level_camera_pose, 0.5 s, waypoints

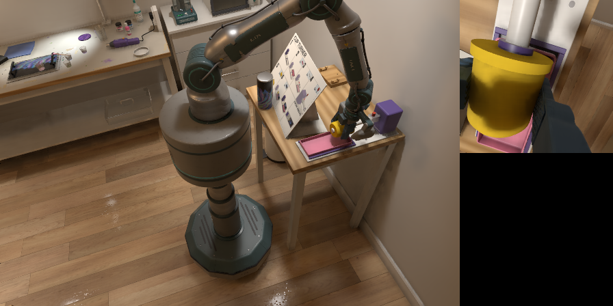R 378 931 870, -1 99 13, 29 13 -95, 66. Base. Camera 1843, -7 75 66, 100 10 0
R595733468499599513529513405066 B500500500

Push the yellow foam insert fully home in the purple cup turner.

R595733468498599513529512405082
